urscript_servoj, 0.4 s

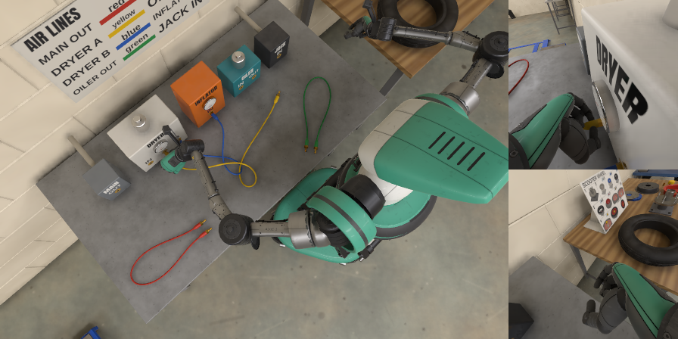R joints 14 95 -23 119 55 -56 133, 485 -413 159, 50 39 -77, 26 -92 -30, 13, tips 18 27 106, 17 67 107, 7 44 74, -10 40 66, -22 39 59. L joints 59 48 -64 71 34 -74 130, 623 418 35, 46 -15 -88, 4 -98 19, 1, tips 16 -35 106, 18 -58 108, 6 -45 62, -10 -43 56, -22 -42 51. Torso joints 313. Base. Camera 124 448 1347, 17 -17 -97, -69 -72 1
servoj([0.2473, 1.6656, -0.3980, 2.0699, 0.9535, -0.9839, 2.3213]) # right
rq_move(220) # right
set_thumb([0.018, 0.027, 0.106]) # right
set_index([0.017, 0.067, 0.107]) # right
set_middle([0.007, 0.044, 0.074]) # right
set_ring([-0.010, 0.040, 0.066]) # right
set_little([-0.022, 0.039, 0.059]) # right
servoj([1.0282, 0.8458, -1.1165, 1.2449, 0.5910, -1.2873, 2.2740]) # left
rq_move(251) # left
set_thumb([0.016, -0.035, 0.106]) # left
set_index([0.018, -0.058, 0.108]) # left
set_middle([0.006, -0.045, 0.062]) # left
set_ring([-0.010, -0.043, 0.056]) # left
set_little([-0.022, -0.042, 0.051]) # left
set_torso([0.313])
set_base([0.000, 0.000, 0.0000])

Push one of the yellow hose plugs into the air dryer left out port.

servoj([0.2453, 1.6353, -0.3846, 2.0565, 0.9471, -1.0038, 2.3012]) # right
rq_move(219) # right
set_index([0.017, 0.067, 0.108]) # right
set_middle([0.007, 0.044, 0.075]) # right
set_little([-0.021, 0.040, 0.058]) # right
servoj([1.0320, 0.7991, -1.1124, 1.1823, 0.5357, -1.2221, 2.3150]) # left
rq_move(255) # left
set_thumb([0.021, -0.058, 0.090]) # left
set_index([0.023, -0.035, 0.092]) # left
set_middle([0.007, -0.045, 0.062]) # left
set_base([0.000, 0.000, 0.0006])
